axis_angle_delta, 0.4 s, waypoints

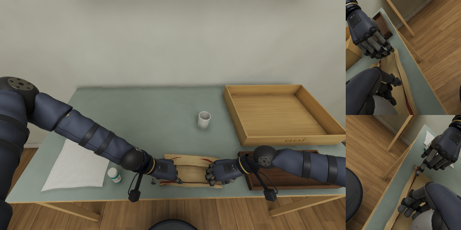R 316 -183 48, 0 2 -100, -2 100 2, 30, tips 15 24 125, 21 70 125, 4 69 125, -12 70 121, -28 72 109. L 318 21 49, 0 -1 -100, -2 100 -1, 69, tips 15 11 123, 15 -102 125, 6 -43 76, -10 -40 67, -21 -38 63. Base. Head 0 49. Camera 128 0 674, 66 0 -75, 0 -100 0

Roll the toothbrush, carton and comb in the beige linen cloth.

right position: 0.0 0.0 0.0; gripper: 4.7; thumb: 0.0 -2.1 0.1; index: -0.3 2.3 0.1; middle: 0.1 -2.2 -2.4; ring: 0.1 -2.1 -1.7; little: 0.3 -1.5 -0.7
left gripper: 7.0; thumb: 0.0 0.0 0.0; index: 0.0 -0.4 -0.1; middle: 0.0 0.0 -0.1; ring: 0.0 0.0 -0.2; little: 0.1 0.0 -0.2
base: 0.0 0.0 0.0
